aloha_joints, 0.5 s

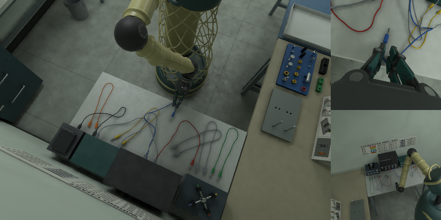R joints 102 36 25 124 31 78 157, 606 -347 36, 51 -49 -71, -70 -72 0, 14. Torso joints 832. Base. Camera 983 -580 1175, -30 13 -95, 34 94 2
[1.786, 0.635, 0.435, 2.169, 0.549, 1.358, 2.737, 0.12, 0.832, 0.000, 0.000, 0.000]

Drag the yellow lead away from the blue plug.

[1.825, 0.649, 0.434, 2.204, 0.563, 1.367, 2.721, 0.12, 0.832, 0.000, 0.000, 0.000]
